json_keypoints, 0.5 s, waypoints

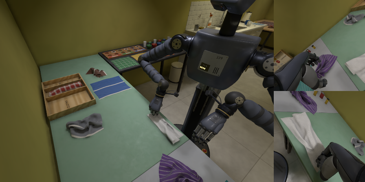R 299 -183 14, -14 -3 -99, 97 17 -14, 0, tips 21 44 80, 17 46 124, 6 44 75, -10 40 66, -22 38 60. L 403 122 177, 13 -4 -99, -96 25 -14, 60, tips 15 -9 124, 21 -84 125, 4 -84 125, -13 -85 122, -28 -87 109. Base. Camera 890 148 732, -59 -53 -61, -68 74 2
{"right": {"points": [315.1, -179.7, 132.5, 289.0, -185.1, 15.0, 308.5, -181.6, 12.2], "thumb": [20.8, 44.1, 80.3], "index": [17.5, 46.4, 124.0], "middle": [6.3, 43.7, 74.6], "ring": [-9.8, 40.0, 66.2], "little": [-21.9, 38.4, 59.8]}, "left": {"points": [386.7, 126.4, 296.3, 364.6, 131.8, 171.9, 440.9, 111.5, 183.0], "thumb": [15.2, -9.4, 124.1], "index": [21.2, -84.0, 125.5], "middle": [4.0, -84.1, 125.2], "ring": [-12.7, -84.7, 121.8], "little": [-27.6, -87.2, 109.5]}, "base": [0.0, 0.0, 0.000]}

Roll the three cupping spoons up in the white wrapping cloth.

{"right": {"points": [305.0, -177.4, 131.4, 278.8, -182.8, 13.9, 298.3, -179.3, 11.1], "thumb": [21.1, 44.4, 80.3], "index": [17.1, 47.6, 124.6], "middle": [6.4, 43.5, 75.0], "ring": [-9.8, 40.0, 66.4], "little": [-21.7, 38.5, 60.1]}, "left": {"thumb": [15.3, -9.4, 124.2], "index": [21.3, -84.4, 125.4], "middle": [4.1, -83.9, 125.1], "ring": [-12.6, -84.7, 121.8], "little": [-27.1, -86.4, 109.5]}}
